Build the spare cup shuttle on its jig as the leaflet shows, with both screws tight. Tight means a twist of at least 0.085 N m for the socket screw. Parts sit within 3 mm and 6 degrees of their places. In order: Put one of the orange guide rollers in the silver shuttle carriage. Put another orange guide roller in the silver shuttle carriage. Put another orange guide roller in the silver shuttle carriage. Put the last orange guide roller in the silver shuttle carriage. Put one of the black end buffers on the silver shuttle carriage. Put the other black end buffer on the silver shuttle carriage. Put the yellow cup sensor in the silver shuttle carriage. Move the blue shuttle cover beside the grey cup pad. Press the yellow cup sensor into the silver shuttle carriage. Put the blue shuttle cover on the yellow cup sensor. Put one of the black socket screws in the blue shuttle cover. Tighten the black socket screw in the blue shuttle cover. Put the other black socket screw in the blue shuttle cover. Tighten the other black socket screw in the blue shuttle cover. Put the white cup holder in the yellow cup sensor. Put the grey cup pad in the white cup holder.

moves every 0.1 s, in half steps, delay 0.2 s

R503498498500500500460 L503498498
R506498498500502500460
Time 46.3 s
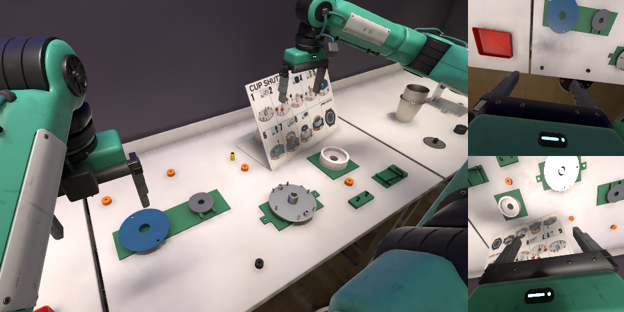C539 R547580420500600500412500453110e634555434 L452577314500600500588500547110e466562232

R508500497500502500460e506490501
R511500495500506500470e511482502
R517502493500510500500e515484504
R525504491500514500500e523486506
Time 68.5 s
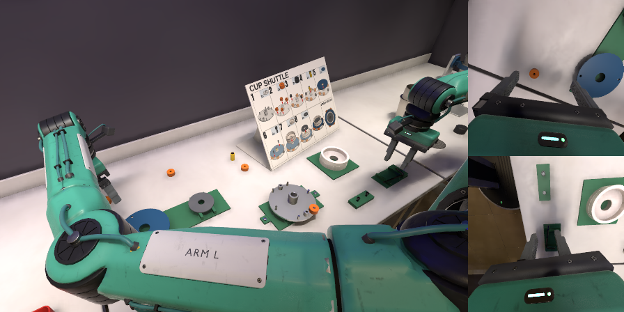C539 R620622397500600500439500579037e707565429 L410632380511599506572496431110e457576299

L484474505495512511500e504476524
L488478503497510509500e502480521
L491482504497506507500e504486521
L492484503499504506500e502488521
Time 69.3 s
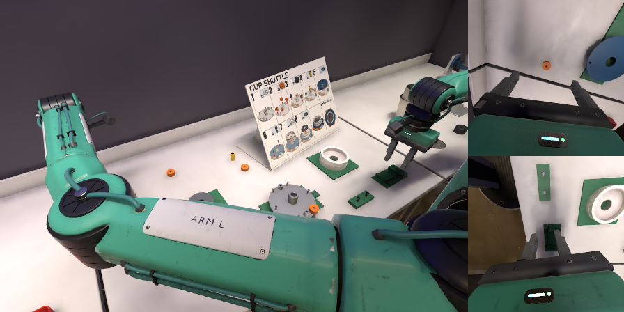C539 R620622397500600500439500579037e707565429 L404624383500600500562500421110e457567306

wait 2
L505496497
L505494497
hold
L503496498
hold
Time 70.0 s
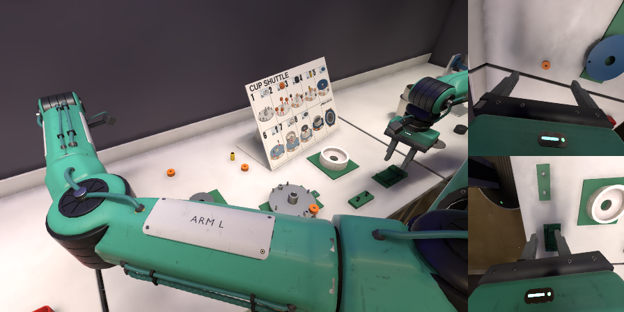C539 R620622397500600500439500579037e707565429 L404624383500600500561500421110e457567306

L503498498500500500460
L502502499500500500460
L502506499500500500460
L503516501500500500464
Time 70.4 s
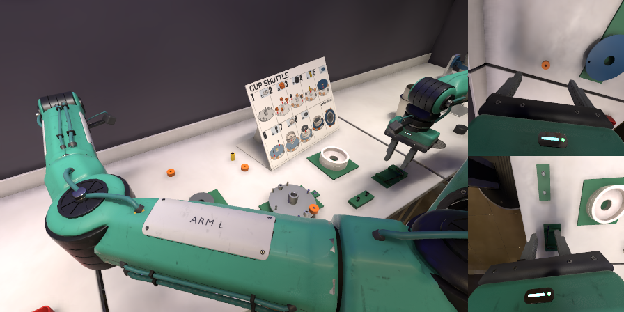C539 R620622397500600500439500579037e707565429 L404624383500600500561500421086e457567306

L502526499
L503534498
L502538496
L502542496
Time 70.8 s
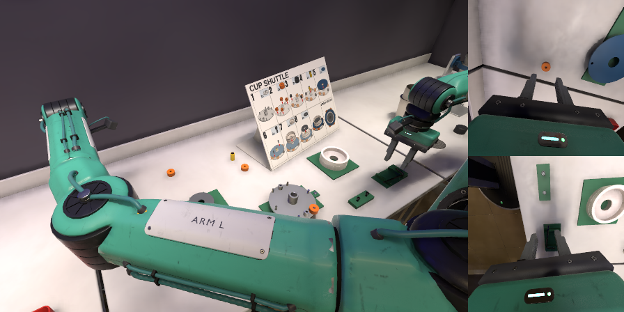C539 R620622397500600500439500579037e707565429 L404628383501600499561499421039e458569307

L503542498
L504540499
L503540498
L502536496501500502500
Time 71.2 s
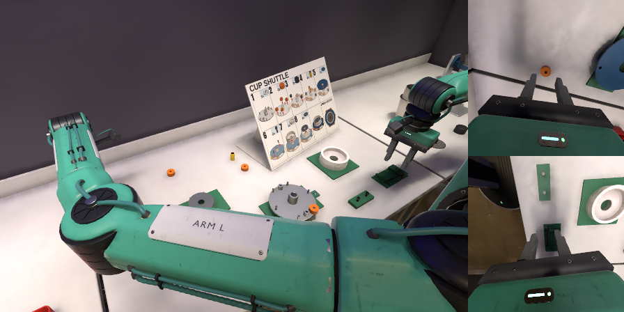C539 R620622397500600500439500579037e707565429 L404638382501600499561499421039e458573307

L502532496
L502522499
L502514499
L502504499
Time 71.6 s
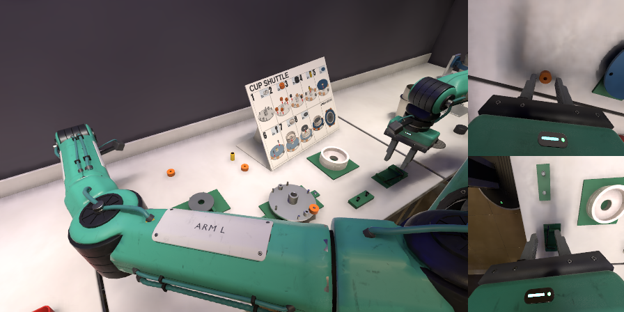C539 R620622397500600500439500579037e707565429 L404646382500600500561500421039e459577308

hold
hold
L503496498500500500494
hold
L502498499500500500494
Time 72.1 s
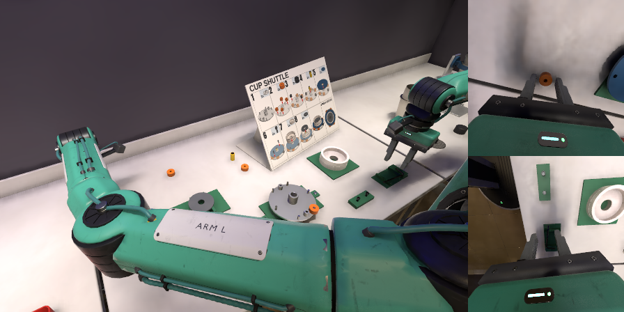C539 R620622397500600500439500579037e707565429 L404648382500600500561500421039e460578309

hold
L503496501500500500494
hold
L503496498500500500494
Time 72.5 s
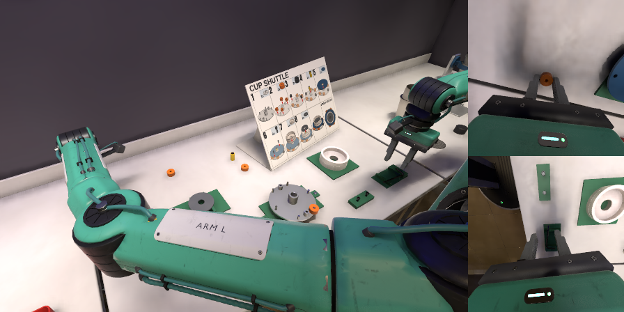C539 R620622397500600500439500579037e707565429 L404648382500600500561500421028e460578309

hold
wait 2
L504494499
L504490499
L504482499
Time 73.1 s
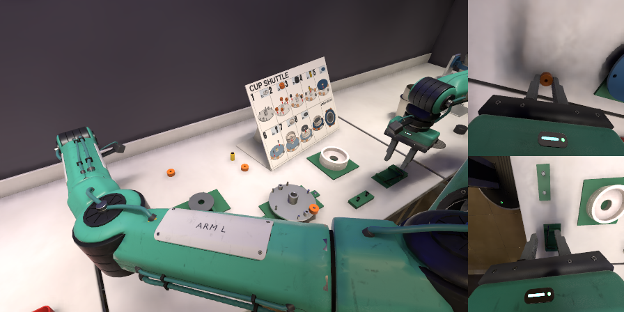C539 R620622397500600500439500579037e707565429 L404648382500600500561500421025e460578309

L506476498
L508466497
L508460497e495478496
L510450501
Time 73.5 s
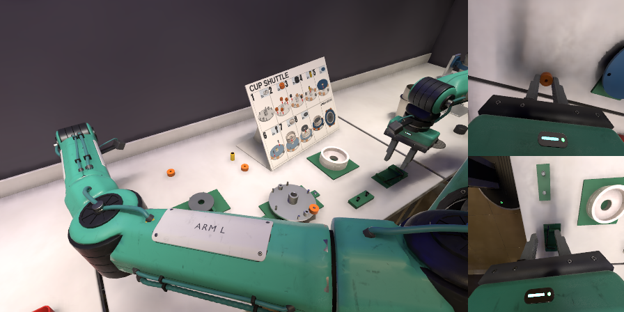C539 R620622397500600500439500579037e707565429 L405644383500600500561500421025e459577308

L516444502
L529444500
L545450499
L565464505
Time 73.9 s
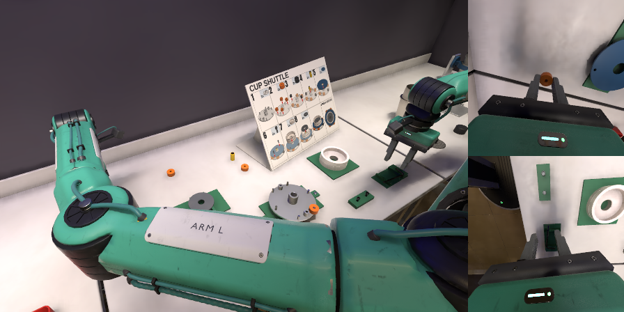C539 R620622397500600500439500579037e707565429 L407634383500600500561500421025e458572305

L581478506
L595490509
L604496508e497500481
L605500507
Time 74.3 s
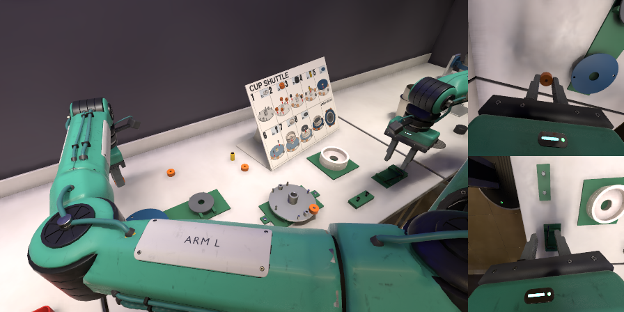C539 R620622397500600500439500579037e707565429 L421627384500600500561500421025e456570298

L604500508
L601500505
L602500502
L601496505
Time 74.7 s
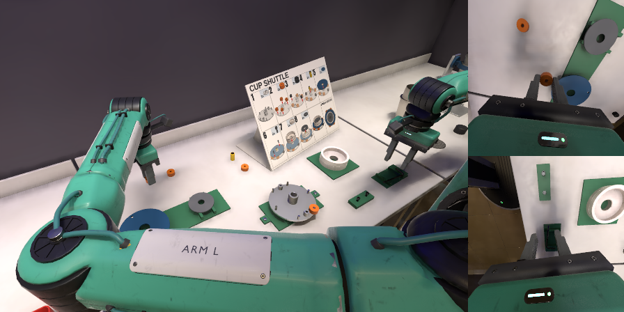C539 R620622397500600500439500579037e707565429 L443628386500600500561500421025e455570293

L601496508e503502515
L604496508e504502524
L605496507e504502524
L604498508
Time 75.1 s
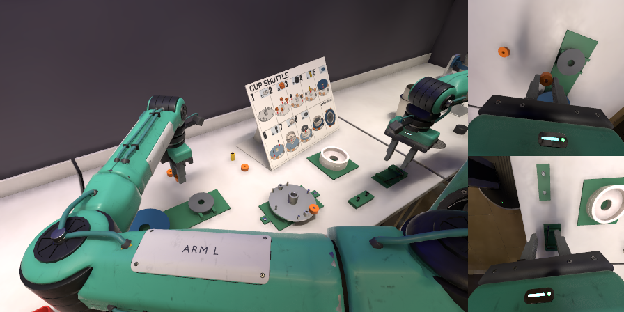C539 R620622397500600500439500579037e707565429 L464627387500600500561500421025e455571294

L600498510
L601498508
L601496505
L601496505
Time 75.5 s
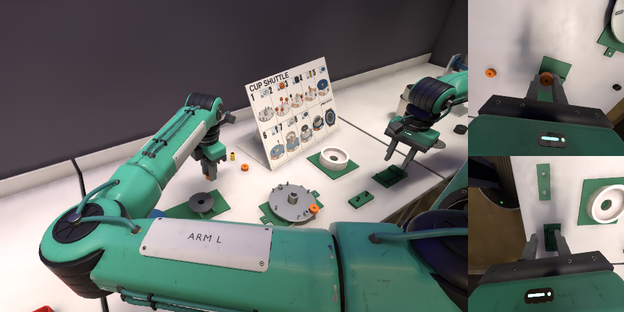C539 R620622397500600500439500579037e707565429 L485627389500600500561500421025e456572300

L601498508
L604498508e520508559
L605496507e523506564
L598494507
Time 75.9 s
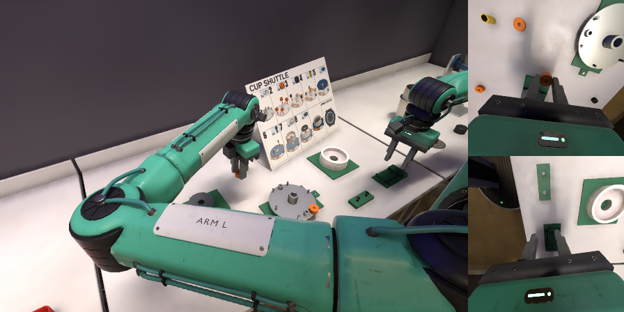C539 R620622397500600500439500579037e707565429 L507627391500600500561500421025e459575309

L592496504
L583500505
L574504504
L563510501
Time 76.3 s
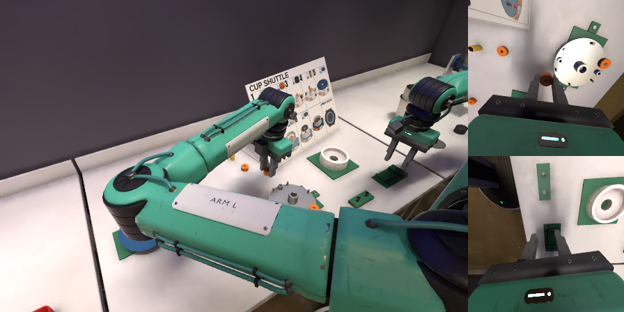C539 R620622397500600500439500579037e707565429 L528626393500600500561500421025e465577322

L553518501
L535526503
L521530503
L510528501
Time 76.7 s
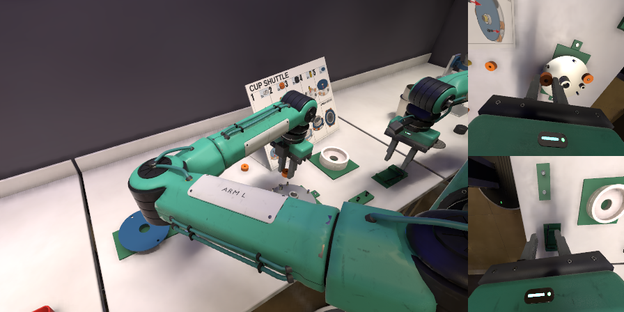C539 R620622397500600500439500579037e707565429 L540630393500600499561500421025e470580331

L506524498
L504516499
L502508499
L501502497
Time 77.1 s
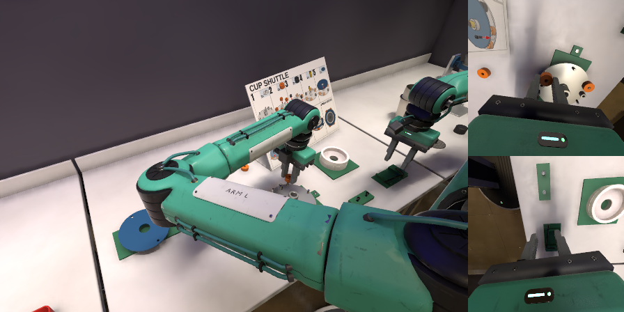C539 R620622397500600500439500579037e707565429 L542635394500600500561499421025e472583333

L501500497
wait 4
L498498497
hold
hold
